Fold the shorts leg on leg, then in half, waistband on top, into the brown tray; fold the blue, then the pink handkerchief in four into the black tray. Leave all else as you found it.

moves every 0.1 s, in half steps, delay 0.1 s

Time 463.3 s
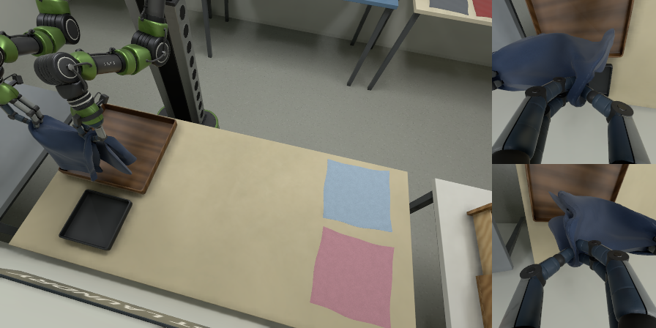C562 R334675380529593477595470499002t500492644i512510646m488512647e337654471 L383674366463593495584530454000t500513643i512498644m488499646e424654448

hold
hold
hold
hold
hold
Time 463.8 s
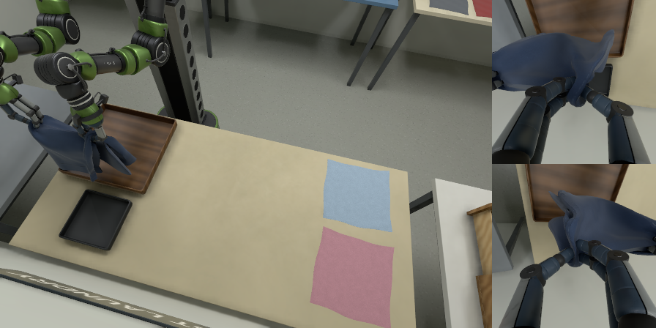C562 R334675380529593477595470499002t500492644i512510646m488512647e337654471 L383674366463593495584530454000t500513643i512498644m488499646e424654448

hold
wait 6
R497502499 L500504500
R495508496 L498510497
R494518492 L494518492
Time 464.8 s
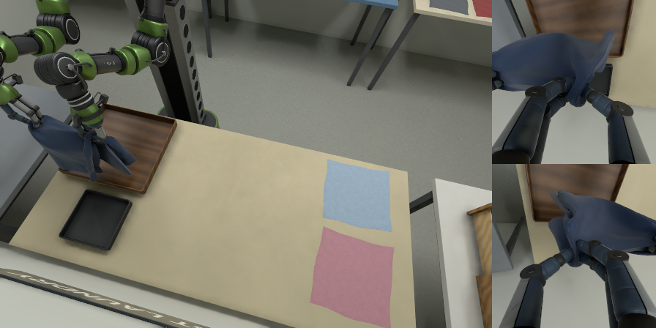C562 R334675380529593477595470499002t500492644i512510646m488512647e337654471 L383674366463593495584530454000t500513643i512498644m488499646e424654448

R493526490 L492524488
R493536490498500501500 L492534488498500501500
R492542491496500501500 L494542492496500501500
R493548497 L498550497
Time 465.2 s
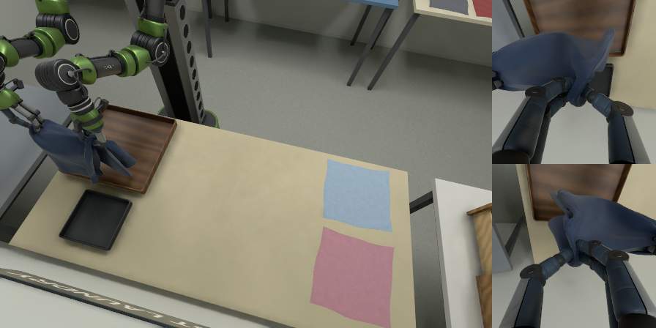C562 R332679378529593477595470499002t500492644i512510646m488512647e337654471 L382678364463593495584530454000t500513643i512498644m488499646e423654447

R498552504494500502500 L499552503496500501500m500520488
R502554513 L503554512494500502500
R504554521494500502500 L506554520492500503500
R506550527492502503500 L509550528492500503500
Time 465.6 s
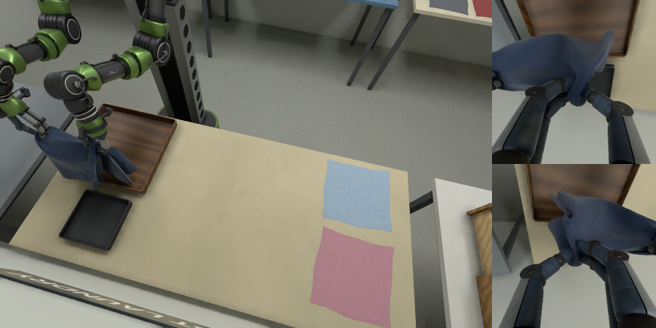C562 R332688377529592475595470500002t500492644i512510646m488512647e337656474 L381687364463593493583530454000t500513643i512498644m488499646e425656450

R508546533492500503500 L510546534492500503500
R510538541491500504500 L510540541492500503500
R512534547489500502500 L514536546489500502500
R515532552489500502500 L515532552489500502500
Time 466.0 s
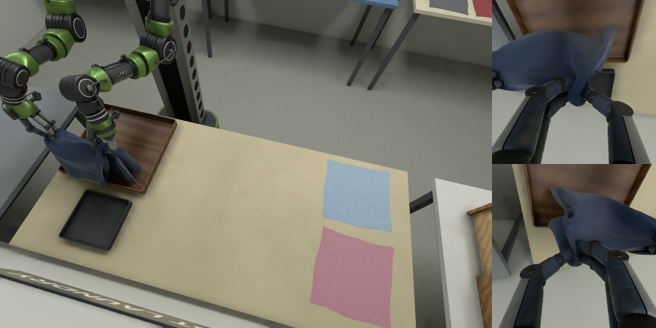C562 R333696382528592471596471501002t500492644i512510646m488512647e338660482 L383695369461592489583529452000t500513643i512498644m488499646e428660458

R515530555489500502500 L517530556489500502500
R515530555489500502500 L516530554489500502500
R514532553491500504500 L515532552489500502500
R512534552491500504500 L515534552491500504500
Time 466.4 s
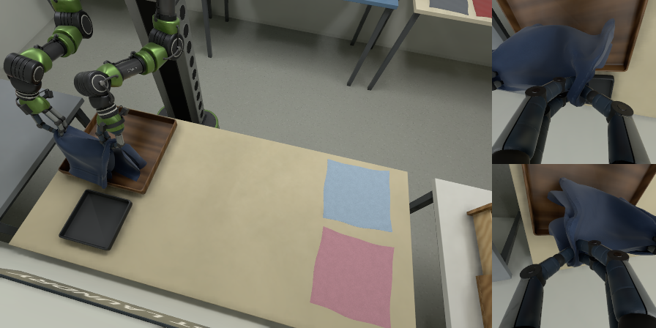C562 R335701390527590466596473503002t500492644i512510646m488512647e339664494 L385700377460590484583527451000t500513643i512498644m488499646e433664469

R514534551491500504500 L514534551491500504500
R514532551489500502500 L514534551492500503500
R514532551491500501500 L514534551491500501500
R511532550491502501500 L514532551489500502500
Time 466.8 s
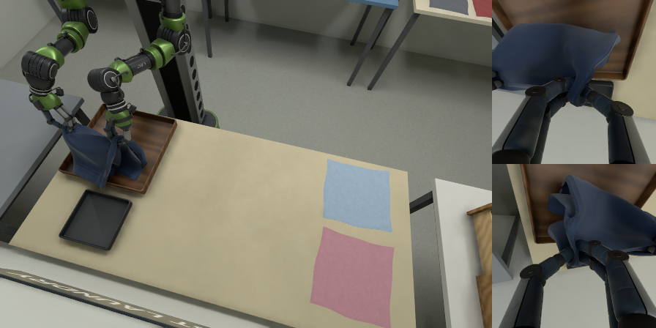C562 R337707398525589461597475504002t500492644i512510646m488512647e340667506 L387706385459589479582526449000t500513643i512498644m488499646e438667479

R511534550489500502500 L514534551489500502500
R511536550489500502500 L514534551491500504500
R513536549489500502500 L514536551491500504500
R513536549491500504500 L515536548488500503500
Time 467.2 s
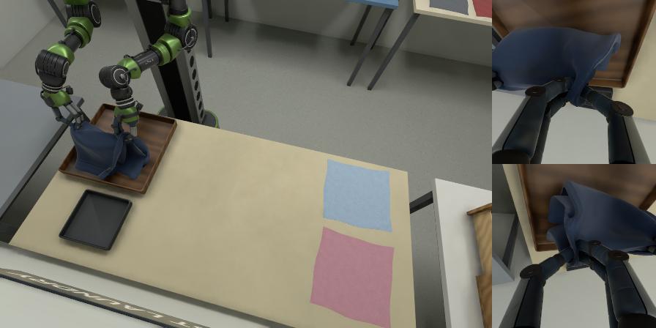C562 R339712406524587456597476506002t500492644i512510646m488512647e339668517 L389712392458587474582524448000t500513643i512498644m488499646e444668489

R513536549489500505500 L515536548488500503500
R513536549488500503500 L515538548488500503500
R512538547488500503500 L515538548488500503500
R512538547488500503500 L512538547488500503500
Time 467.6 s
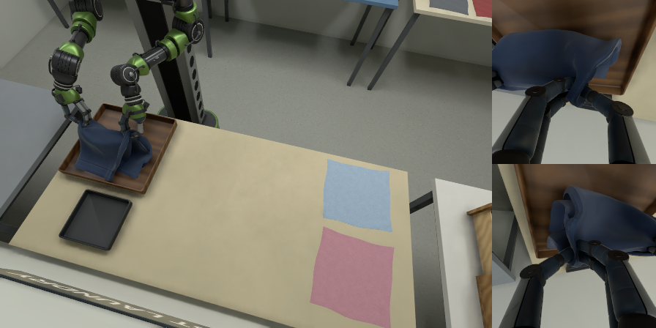C562 R341718413522585451597478507002t500492644i512510646m488512647e339668527 L391718400456584469581522446000t500513643i512498644m488499646e450668498

R512540547488500503500 L514538546488500503500
R512540547488500503500 L512540547488500503500
R512538547488500503500 L515540548488500503500
R512538547488500503500 L515540548491500504500
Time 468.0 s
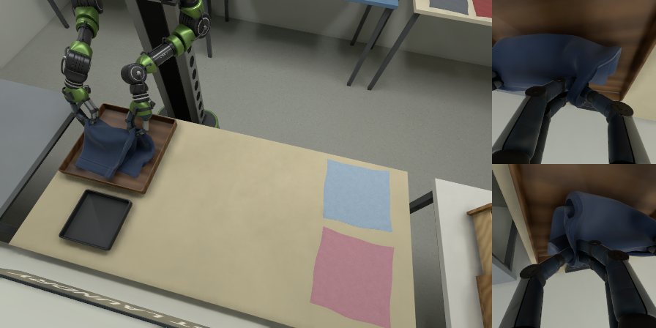C562 R343725420521581446598481508002t500492644i512510646m488512647e337667537 L393724407455581463581520445000t500513643i512498644m488499646e456667505

R512540547489500502500 L514540546491500504500
R512540547489500502500 L514540546491500504500
R513540544489500502500 L514540546488500503500
R513540544489500502500 L513538544489500502500
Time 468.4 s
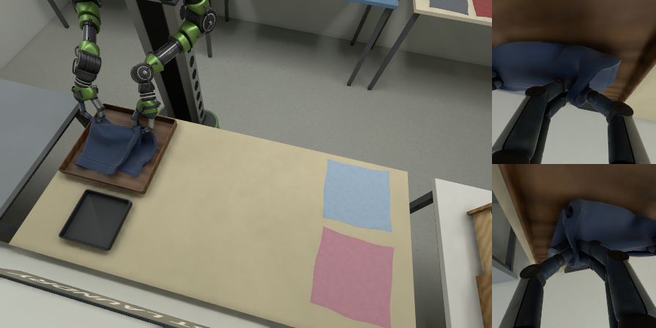C562 R345731427520578441598483510002t500492644i512510646m488512647e334665544 L395731414453578458581519444000t500513643i512498644m488499646e462665510

R511536543489500502500 L511538543489500502500
R509532539492500503500 L510532537492500503500
R508528533492500503500 L510530534492500503500
R505522526 L508522526
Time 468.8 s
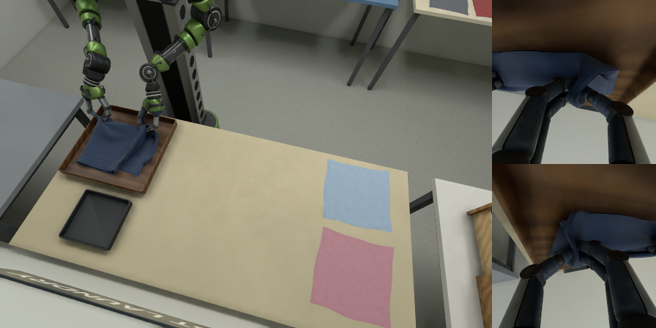C562 R347738434519575436598485511002t500492644i512510646m488512647e331663549 L397737421452575454581516443000t500513643i512498644m488499646e468663513

R505516518496500501500 L506518520496500501500
R503510512
hold
hold
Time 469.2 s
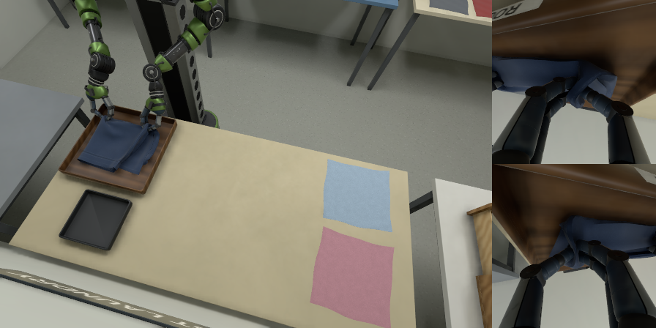C562 R348741437518573434598486511002t500492644i512510646m488512647e329663550 L398740424452573452580515443000t500513643i512498644m488499646e470663513

L501500502
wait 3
R498498501t500523486 L503498501
R498496501t500514492i500488494m500486493 Lt500486493i500506496m500509494
R497496502t500494499i500505499m500503498 L504496499502500499500t500503500i500488501m500489500
R495496503503502501500t500480502i500516501m500514500 L504496499504500499500t500515502i500477502m500480500
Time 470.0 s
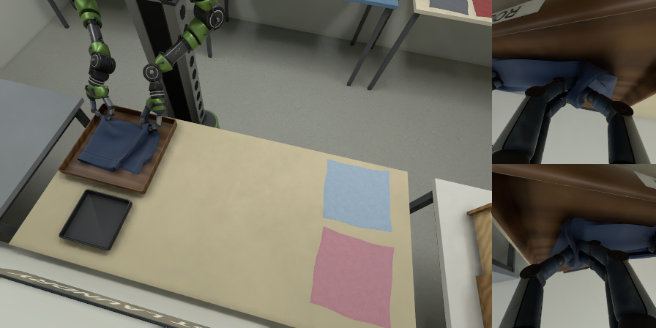C562 R348741438518573434598485511002t500492644i512510646m488512647e329663550 L398741424452573452580515443000t500513643i512498644m488499646e470662513

R492496503504502499500t500478502i500518501m500517501 L507494500504500499500t500518503i500475502m500476500
R492494503506500498500t500483502i500515501 L508494497504500499500m500480501
R492494503508500497500t500494500i500506500m500506500 L511494498506500498500t500505501i500492501m500489501
R491494504509500496500m500501500 L511492498511500498500i500498500
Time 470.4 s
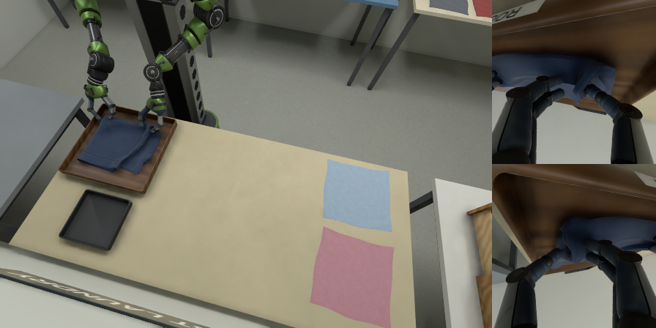C562 R347740438518575436598485510038t500471645i512527646m488527647e329663551 L399740424452574454581516443036t500528645i512474646m488476646e470662514

R489490505512500497500t500501500 L512490500512500497500m500499500
R487488506512500497500 L513488498512500497500
R486484507514500496500 L515484497514500496500
R484480505516500495500 L517480496516500495500
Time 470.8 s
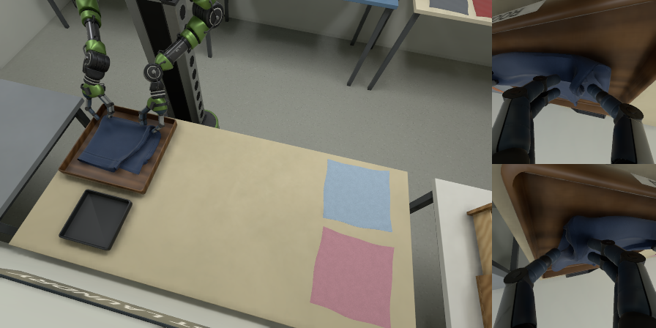C562 R345739439519578441598483509041t500471645i512528646m488528647e331663552 L401739424453578458581518444040t500529646i512472646m488472647e469662516

R483474504518500495500 L517474493518500495500
R482468502520500494500 L516468492520500494500
R482462495524500493500 L513460487524500493500
R482456490528500491500 L510454482526500492500
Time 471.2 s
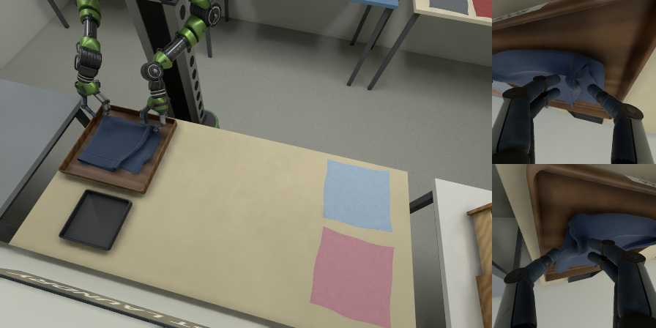C562 R343735440522583448598479507041t500471646i512528646m488528647e334663552 L404735423456583466581521446040t500529646i512472646m488472647e466663517

R486448483531500492500 L505448478531500492500
R489444476531500492500 L498444472531500492500
R489442469531498492500 L495442467531500492500
R489444464529498493500 L492444462531500492500
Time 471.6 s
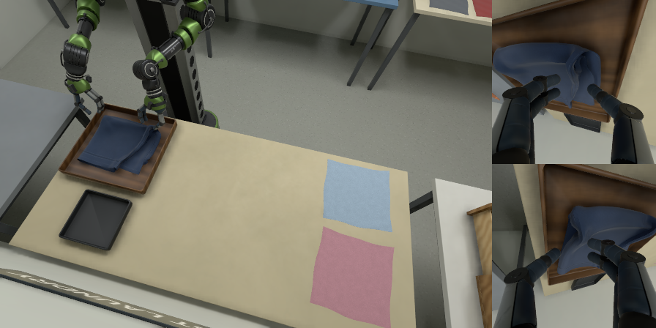C562 R340728438525589462596474503041t500471646i512528646m488528647e338665545 L405727420459589479583526450040t500529646i512472646m488472647e459665513

R490446463526500492500 L490448463526502492500
R490454466522500493500 L490454466522502493500
R492466474516500495500 L492466474516500495500
R495476482511500498500 L495476482511500498500
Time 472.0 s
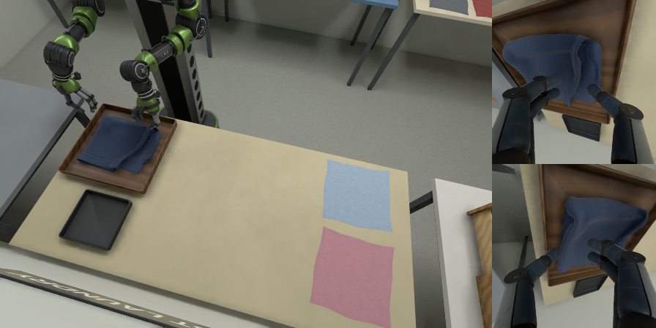C562 R338720432529592475595470499041t500471646i512528646m488528647e339667532 L403719414463593493583530454040t500529646i512472646m488472647e451667502

R499486491506500498500 L497486492506500498500
hold
L500496500
hold
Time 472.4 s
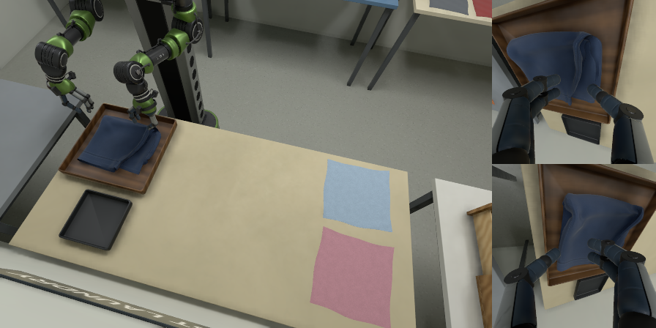C562 R338717430531593480595468498041t500471646i512528646m488528647e339668526 L403716412464593498584531455040t500529646i512472646m488472647e449668497

hold
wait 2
R498500501
hold
hold
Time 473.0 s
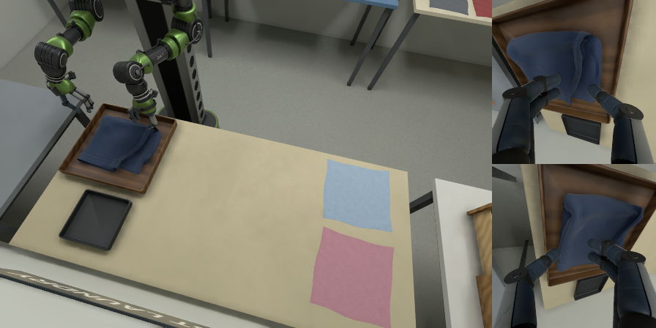C562 R338717429531593480595468498041t500471646i512528646m488528647e339668526 L403716412464593498584531455040t500529646i512472646m488472647e448668497

R501500502
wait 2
R513514506504498502500t500509500i500492500m500492500 L495516511502502496500t500491500i500508500m500508500
R525530510511496505500t500503500i500498500m500498500 L489532519506504491500t500496499i500502500m500502500
R535542513514494507500t500512497i500491498m500491498 L486544526509508489500t500488496i500509498m500509498
